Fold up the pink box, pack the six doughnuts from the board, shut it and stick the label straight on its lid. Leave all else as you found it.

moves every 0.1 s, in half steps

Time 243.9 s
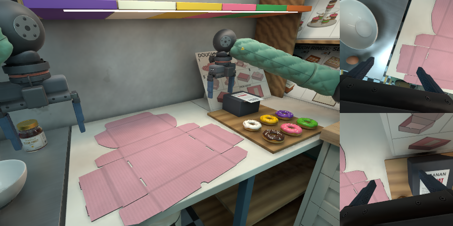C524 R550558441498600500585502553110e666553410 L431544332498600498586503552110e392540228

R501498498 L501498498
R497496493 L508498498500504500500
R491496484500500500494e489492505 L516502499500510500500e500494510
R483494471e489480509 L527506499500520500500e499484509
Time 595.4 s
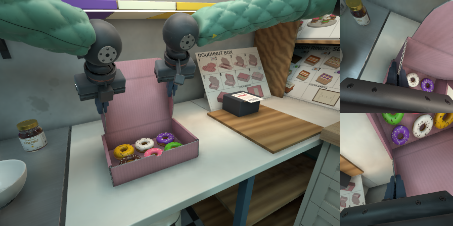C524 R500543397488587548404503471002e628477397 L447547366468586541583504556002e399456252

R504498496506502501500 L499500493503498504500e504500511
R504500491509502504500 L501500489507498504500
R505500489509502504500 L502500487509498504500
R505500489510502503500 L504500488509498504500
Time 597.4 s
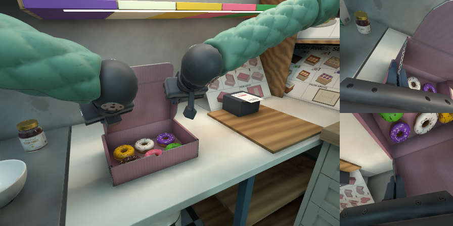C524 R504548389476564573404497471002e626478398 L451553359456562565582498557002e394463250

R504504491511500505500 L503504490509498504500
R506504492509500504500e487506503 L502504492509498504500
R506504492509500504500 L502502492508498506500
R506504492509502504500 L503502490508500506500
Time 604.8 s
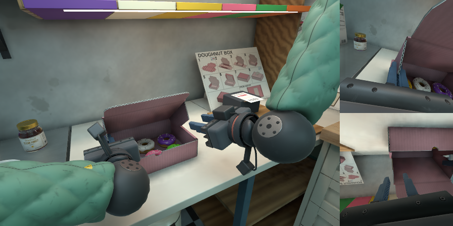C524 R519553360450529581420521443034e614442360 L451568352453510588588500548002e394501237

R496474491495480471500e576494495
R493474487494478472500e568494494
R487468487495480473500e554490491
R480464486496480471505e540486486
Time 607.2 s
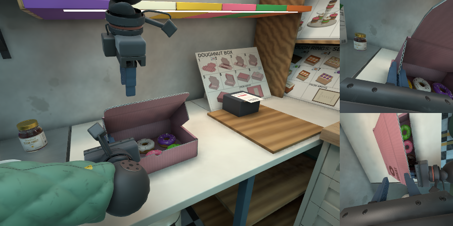C524 R474524358484594531538534414040e601437354 L451568352453509588588500548002e394501237

R488516512
R497504505501498498500
hold
hold
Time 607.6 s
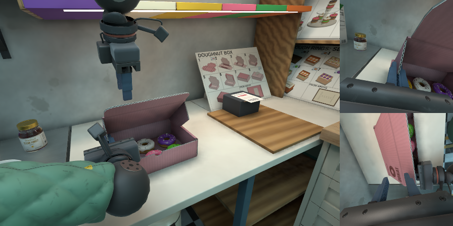C524 R471527360487595530542532415040e598439355 L451568352453509588588500548002e394501237

hold
hold
hold
R504498500
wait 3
R504498497
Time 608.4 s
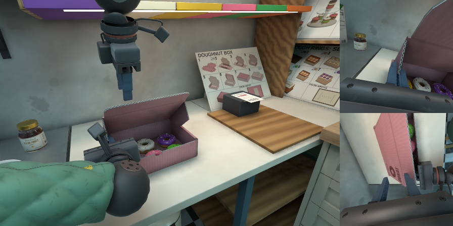C524 R471527360487595530542532415040e598439355 L451568352453509588588500548002e394501237

R505502494e489506504
R508504493
R508506493498500499500
R506506492
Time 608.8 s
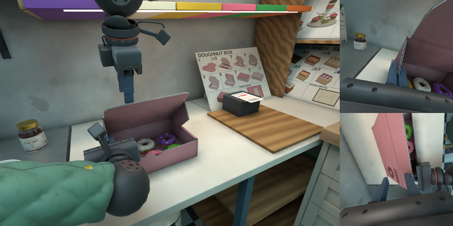C524 R472528359487595529542532415040e598439354 L451568352453509588588500548002e394501237

R506506492
R506506492
R506506492
R506508492
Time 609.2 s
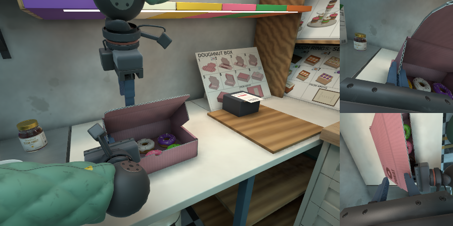C524 R472530358488595529542531415040e598439355 L451568352453509588588500548002e394501237

R505510494
R507510495
R507512495
R506514496
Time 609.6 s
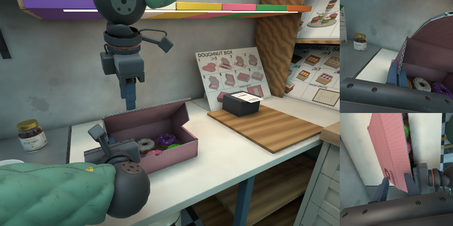C524 R473532357488595529542531415040e598439355 L451568352453508588588500548002e394501237

R504514496
R505514498
R504514500
R503514499
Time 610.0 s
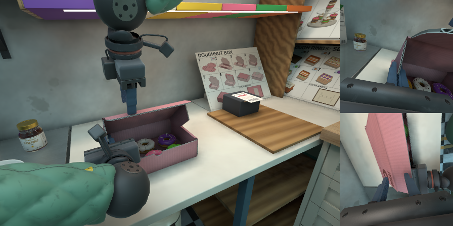C524 R473534356488595528542531415040e597440356 L451568352453508588588500547002e394501237

R503514499
R502516501
R501516503e483514507
R501516503
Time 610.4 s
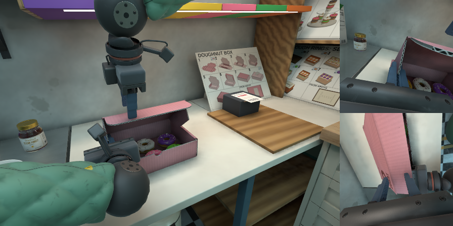C524 R473537356488595528542531415041e596441356 L451568353453509588588500548002e394501237

R500514504
R500514504
R501514507
R501514507
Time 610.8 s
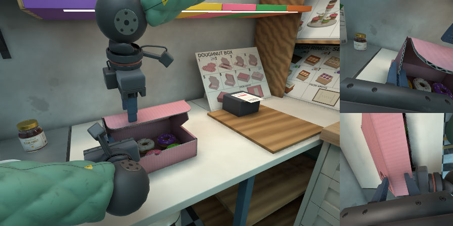C524 R473540357488595528542530415041e595442356 L451568353452509587588500548002e394501237

R501512507
R499512506
R498510508
R497510510
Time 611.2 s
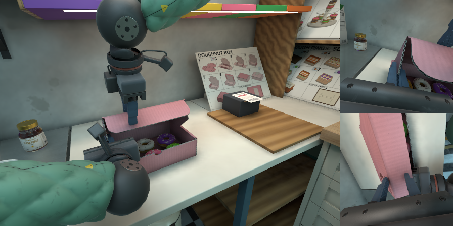C524 R473542357488595528542530415041e595443357 L451568353452509587588500548002e394501237

R498510513
R498510513
R498512513
R496512512
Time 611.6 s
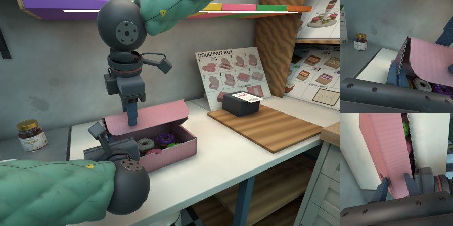C524 R472543359488595528542531415041e594444358 L451568353452509587588501548002e394501237

R497510510
R497506510
R501504507
hold
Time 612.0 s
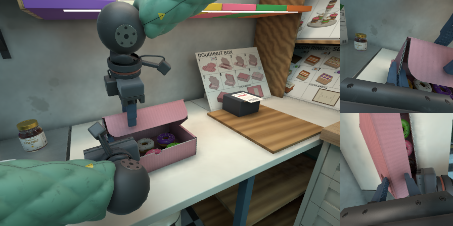C524 R471544360488595528542531415041e593445358 L451568353452510587587501548002e394501237

hold
hold
R503498499
R504494496
R506490492e492502498
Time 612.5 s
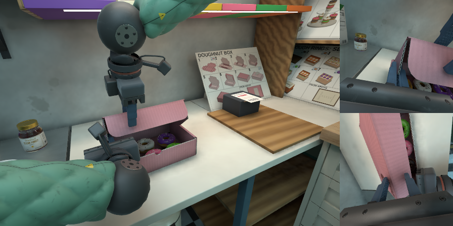C524 R472544360488595528542531415041e594445358 L451568353452510587588501548002e394501237

R507488490
R507486490
R506486492
R505486494
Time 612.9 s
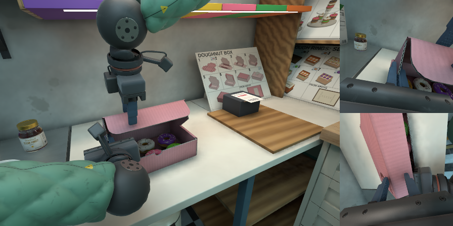C524 R472542358488595529542531415040e595443357 L451568352452509587588501548002e394501237

R504488496
R504490497
R504492497
hold
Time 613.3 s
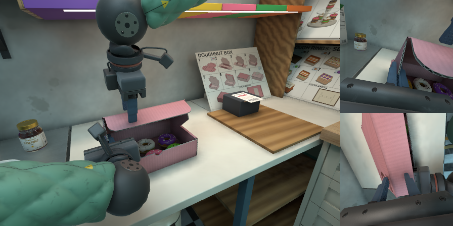C524 R473540357488595529542531415040e595442356 L451568352452510587588501548002e394501237

hold
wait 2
L503496499502500501520
hold
hold
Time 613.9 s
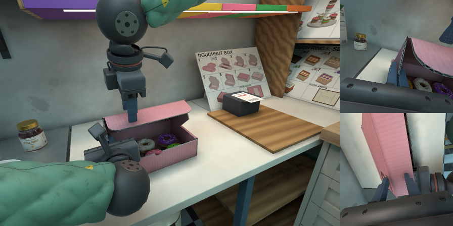C524 R473540357488595529542531415040e595442356 L451568352452509587588501548010e394501237

hold
hold
hold
L508496488
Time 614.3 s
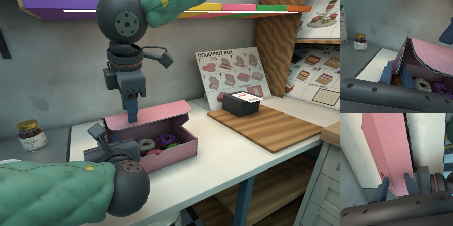C524 R473540357488595529542531415040e595442356 L451568352452509587588500548022e394501237

L516494468e496502494
L525490445498500499500
L533484425496500498500e490496471
L509486419489500495503
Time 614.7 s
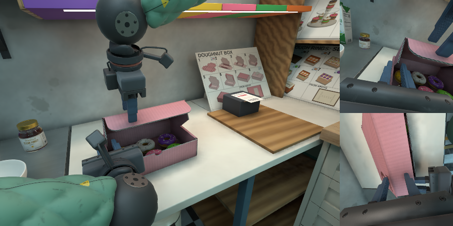C524 R473540357488595529542531415040e595442356 L456566340453511587588500548022e392500232

L460488431480500490500e474476400
L443492454480500490500
L468496480489500495500
hold
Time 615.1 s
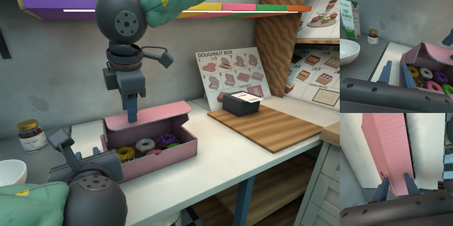C524 R473540357488595529542531415040e595442356 L448564331454523586588500547025e388497215

hold
hold
hold
hold
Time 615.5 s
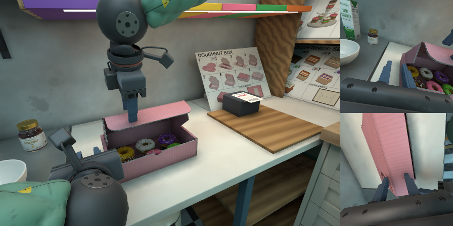C524 R473540357488595529542531415040e595442357 L448564332454523586588501548025e388497215

hold
R503498499 L503496499
hold
hold
L469496491487500494503e487518449
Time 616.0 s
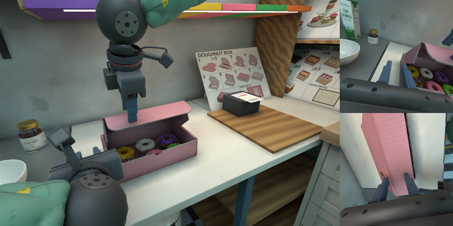C524 R473540357488595529542531415040e595442357 L448564331454523586588501548025e388496215

L438496485475500488506
L436498493468502484500
L454498513468502484509
L465502525468500484500
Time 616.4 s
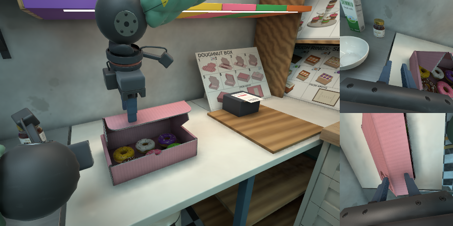C524 R473540357488595529542531415040e596442356 L435563331458547578588501547031e387494202

L467502526465500485512
L465500525466500483500e508468515
L465500521468500484503e505484518
L467502517468500484500
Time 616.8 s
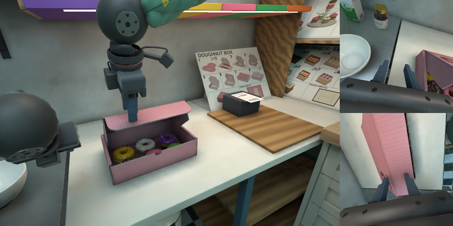C524 R473540357488595529542531415040e595442357 L428562336464567565589502546040e388487203

L467500517466500483504
L470496521466500483500
L474498525468502484504
L480502535467500486500
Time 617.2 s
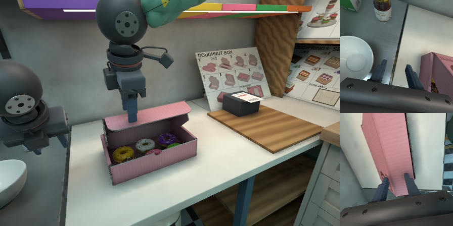C524 R473540357488595529542531415040e595442357 L420560342475586545589502545048e391481209

L489504544467500486505
L495504551466500483500e527496598
L497504552468500484505
L497500555468500484500
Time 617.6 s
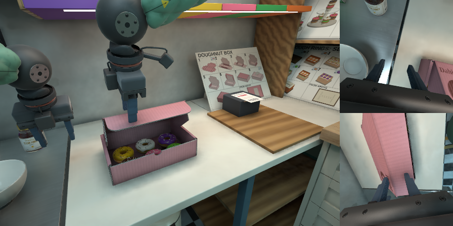C524 R473540357488595529542531415040e595442356 L418560353486596523590503544058e396479226

L498502553468500484505
L497504555468500484500
L503504553467500486506e543530615
L521506553469502487500
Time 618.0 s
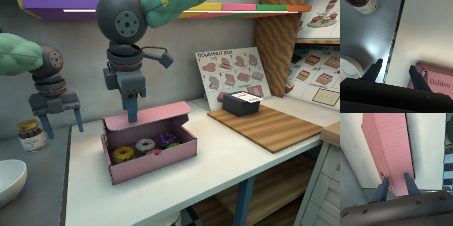C524 R473540357488595529542531415040e595442356 L417560366498600499590503543069e403483246

L543508553475502488505
L568514552480500490500e558534607
L587516550484500492506
L595516547485500495500e562532595
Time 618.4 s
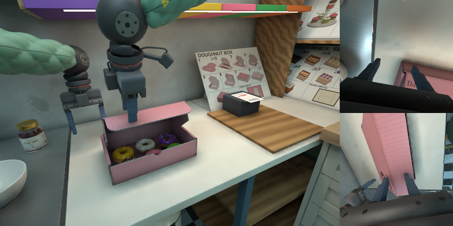C524 R473540357488595529542531415040e595442356 L431563378505599484591502542080e413487265

L592516544487500496500
L585518531491500496500
L578520519493500496500e545532558
L560516505
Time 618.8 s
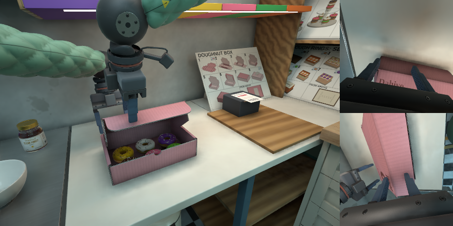C524 R473540357488595529542531415040e595441356 L448567385508597477591503542080e423491278

L543512495498500499505
L520504492
L507500495
L501498498500500500497
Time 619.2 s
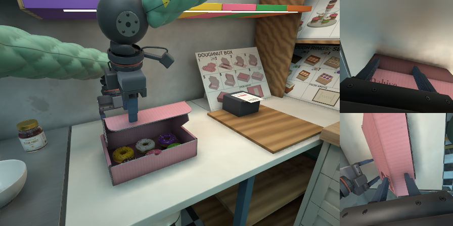C524 R473540357488595529542531415040e595442356 L452568384508597477591503542085e424492280

hold
hold
hold
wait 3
L502496496
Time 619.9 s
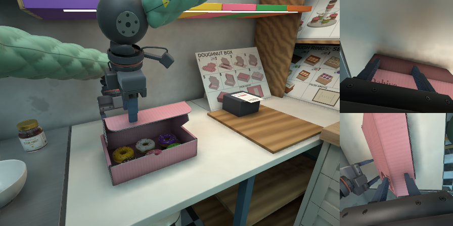C524 R473540357488595529542531415040e595442356 L452568384508597476591503542082e424492280

L500496496
hold
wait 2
R500498500
R497500505
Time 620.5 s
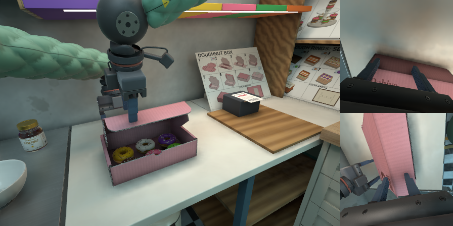C524 R473540357488595529542531415040e595442356 L452568384508597477591503542082e424492279

R496502507500498500500
R496506507
R497510505
R498512504503500504500
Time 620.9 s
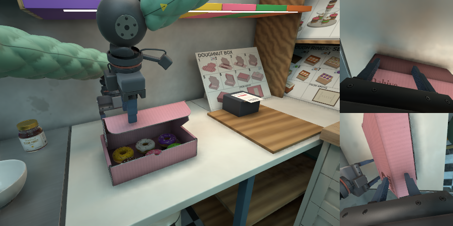C524 R472541359488595528543531415040e595443357 L452568384508597477591503542082e424492279

R498512504
R499510506
R499510506
R499510506504500502500
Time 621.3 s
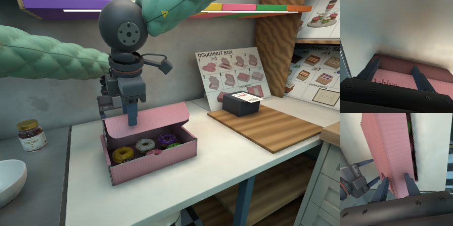C524 R472544359486595529542532415041e594444358 L452568384508597477591503542082e424492279

R499512506505500503500
R500512504507500504500
R501512503509502504500e478502496
R502512501509500504500
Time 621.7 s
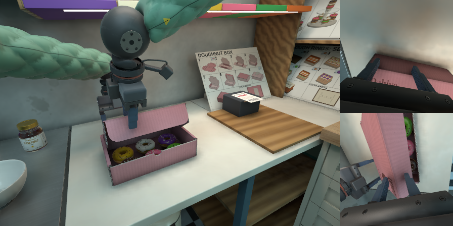C524 R472546360485593532542536416041e593443357 L452568384508597477591503542082e424492279

R502510496509500504500
R504508497509500504500
R504508497509500504500
R504510497510500503500
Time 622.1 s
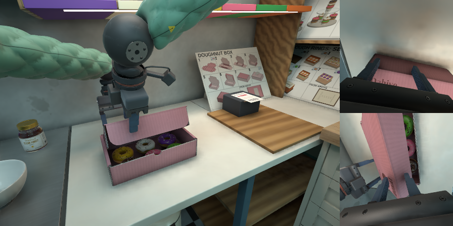C524 R472548359482591537541541418041e592441355 L452568384508597477591503542082e424492279

R504510497510500503500e481514506
R503508499509500504500
R503508499509500504500e486518511
R503510499509500504500 L504498497500500500500
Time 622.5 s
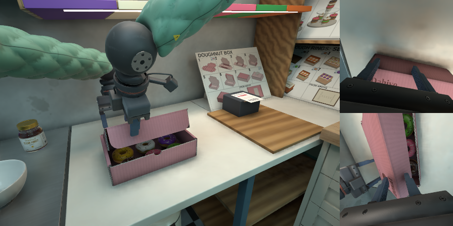C524 R473549358480589541540546421041e591441355 L452568384508597477591503542082e424492279

R504510497509502504500e486520511
R504508497509502504500
R504510497509500504500e486520511
R503508499509500504500
